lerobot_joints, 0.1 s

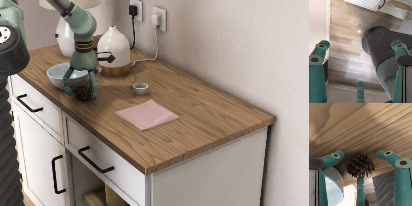R joints 118 -19 143 111 61 52 -73, 456 -282 30, 0 4 -100, -97 24 1, 83, tips 0 -50 147, 43 25 147, -43 25 147. L joints 117 38 -78 124 -99 125 -42, 331 149 297, 0 0 -100, 0 -100 0, 142, tips 0 82 147, 71 -41 147, -71 -41 147. Torso joints 298. Camera -1073 -762 757, 89 14 -44, 15 -99 0
{"right_j1.pos": 117.8, "right_j2.pos": -19.1, "right_j3.pos": 143.0, "right_j4.pos": 110.8, "right_j5.pos": 61.1, "right_j6.pos": 52.4, "right_j7.pos": -72.9, "right_grip.pos": 58, "right_thumb_x.pos": 0.0, "right_thumb_y.pos": -49.7, "right_thumb_z.pos": 146.9, "right_index_x.pos": 42.8, "right_index_y.pos": 24.7, "right_index_z.pos": 146.8, "right_middle_x.pos": -43.0, "right_middle_y.pos": 24.7, "right_middle_z.pos": 146.8, "left_j1.pos": 117.4, "left_j2.pos": 38.2, "left_j3.pos": -78.0, "left_j4.pos": 124.2, "left_j5.pos": -99.3, "left_j6.pos": 124.9, "left_j7.pos": -42.3, "left_grip.pos": 100, "left_thumb_x.pos": 0.0, "left_thumb_y.pos": 82.0, "left_thumb_z.pos": 146.6, "left_index_x.pos": 71.1, "left_index_y.pos": -41.0, "left_index_z.pos": 146.5, "left_middle_x.pos": -71.1, "left_middle_y.pos": -41.0, "left_middle_z.pos": 146.5, "t1.pos": 298.4}

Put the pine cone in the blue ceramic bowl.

{"right_j1.pos": 117.6, "right_j2.pos": -19.2, "right_j3.pos": 143.0, "right_j4.pos": 110.8, "right_j5.pos": 61.6, "right_j6.pos": 52.1, "right_j7.pos": -72.9, "right_grip.pos": 59, "right_thumb_x.pos": 0.0, "right_thumb_y.pos": -49.9, "right_thumb_z.pos": 146.9, "right_index_x.pos": 42.9, "right_index_y.pos": 25.2, "right_index_z.pos": 146.6, "right_middle_x.pos": -42.9, "right_middle_y.pos": 25.2, "right_middle_z.pos": 146.8, "left_j1.pos": 117.4, "left_j2.pos": 38.2, "left_j3.pos": -78.0, "left_j4.pos": 124.2, "left_j5.pos": -99.3, "left_j6.pos": 124.9, "left_j7.pos": -42.3, "left_grip.pos": 100, "left_thumb_x.pos": 0.0, "left_thumb_y.pos": 82.0, "left_thumb_z.pos": 146.6, "left_index_x.pos": 71.1, "left_index_y.pos": -41.0, "left_index_z.pos": 146.5, "left_middle_x.pos": -71.1, "left_middle_y.pos": -41.0, "left_middle_z.pos": 146.5, "t1.pos": 298.4}
